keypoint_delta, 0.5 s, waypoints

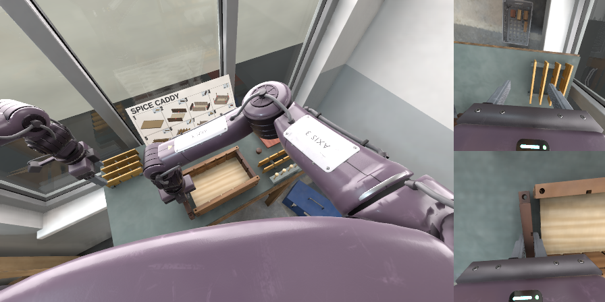R -165 652 189, 0 100 -1, 88 0 48, 16. L -455 562 251, 1 100 -2, -50 2 87, 78. Base. Camera 711, 0 85 53, 100 0 0

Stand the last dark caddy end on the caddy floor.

R501505501513500507486499492 L497501500498499503495502502 B500500500
